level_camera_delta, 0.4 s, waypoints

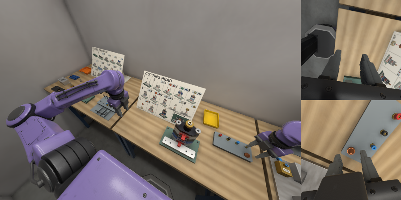R 527 546 155, -1 100 0, -20 0 98, 41. L -153 451 333, 0 100 0, 49 0 87, 42. Base. Camera 651, 0 73 68, 100 0 0

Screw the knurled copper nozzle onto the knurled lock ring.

R519555499501442499500 L500500500 B500500500
